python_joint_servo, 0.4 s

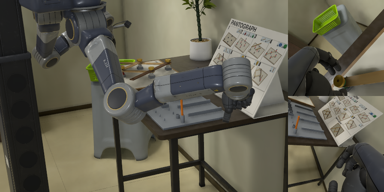R joints 87 59 -44 58 93 -109 -73, 360 -522 134, 6 30 -95, 70 67 26, 16, tips 18 25 107, 17 68 108, 6 43 74, -10 40 66, -22 39 60. L joints 79 45 -65 94 11 -91 56, 440 521 67, 1 0 -100, -40 -92 0, 36, tips 15 -21 125, 24 -72 125, 6 -72 126, -10 -41 66, -21 -39 60. Torso joints 503. Base. Camera -366 -1539 629, 40 86 -33, 90 -44 -6
right.servo_j([1.512, 1.035, -0.764, 1.012, 1.625, -1.905, -1.282])
right.gripper.move(0.016)
right.move_thumb(0.018, 0.025, 0.107)
right.move_index(0.017, 0.068, 0.108)
right.move_middle(0.006, 0.043, 0.074)
right.move_ring(-0.010, 0.040, 0.066)
right.move_little(-0.022, 0.039, 0.060)
left.servo_j([1.379, 0.789, -1.134, 1.640, 0.200, -1.581, 0.984])
left.gripper.move(0.036)
left.move_thumb(0.015, -0.021, 0.125)
left.move_index(0.024, -0.072, 0.125)
left.move_middle(0.006, -0.072, 0.126)
left.move_ring(-0.010, -0.041, 0.066)
left.move_little(-0.021, -0.039, 0.060)
torso.move(0.503)
base.move(0.000, 0.000, 0.000)

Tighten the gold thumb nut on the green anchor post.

right.move_ring(-0.010, 0.040, 0.065)
right.move_little(-0.021, 0.039, 0.060)
left.servo_j([1.356, 0.792, -1.131, 1.629, 0.174, -1.615, 1.023])
left.gripper.move(0.027)
left.move_thumb(0.015, -0.027, 0.125)
left.move_index(0.024, -0.068, 0.125)
left.move_middle(0.006, -0.067, 0.126)
